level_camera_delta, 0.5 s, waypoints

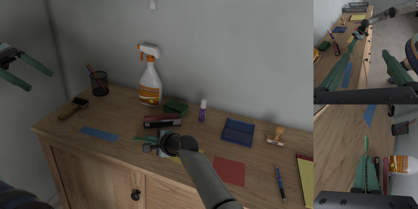R -23 553 625, -48 51 71, 2 -81 59, 2. L -320 291 569, 86 46 -23, -25 -2 -97, 80. Camera 576, 1 54 84, 100 -1 0

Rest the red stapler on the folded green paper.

R500484512501500501555 L500500500
